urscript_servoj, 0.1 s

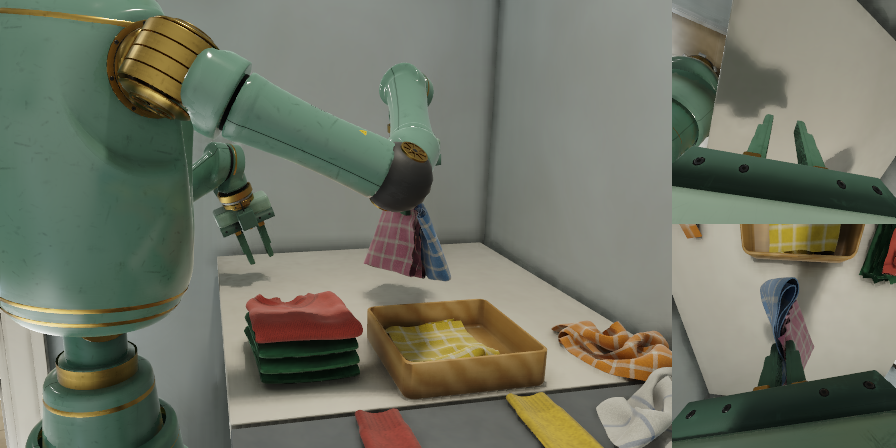R joints 63 31 -49 99 114 -141 22, 514 -188 992, 10 3 -99, -99 14 -10, 7. L joints 9 7 -37 127 47 -138 -19, 360 92 862, 35 -2 -94, 89 -30 34, 30. Torso joints 349. Base. Camera -233 -977 1222, 58 78 -24, 81 -59 1
servoj([1.1068, 0.5461, -0.8476, 1.7196, 1.9852, -2.4523, 0.3813]) # right
rq_move(238) # right
servoj([0.1508, 0.1253, -0.6514, 2.2231, 0.8252, -2.4054, -0.3322]) # left
rq_move(185) # left
set_torso([0.349])
set_base([0.000, 0.000, 0.0000])

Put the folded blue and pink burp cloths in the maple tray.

servoj([1.1109, 0.5947, -0.8409, 1.7601, 2.0013, -2.4468, 0.3877]) # right
rq_move(255) # right
servoj([0.1507, 0.1247, -0.6518, 2.2230, 0.8248, -2.4065, -0.3317]) # left
set_base([0.000, 0.000, -0.0001])
